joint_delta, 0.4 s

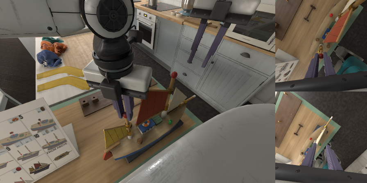R joints 148 81 -115 111 -62 115 -79, 314 -388 370, -4 10 -99, -90 -43 -1, 34. L joints 116 -4 -93 94 116 -82 47, 309 -107 284, -1 -2 -100, -76 -65 2, 16. Torso joints 408. Base. Head -32 47. Camera 138 -42 577, 58 -36 -73, -53 -85 0

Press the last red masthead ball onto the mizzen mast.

L501501502499502497499484 B500500500 E500500
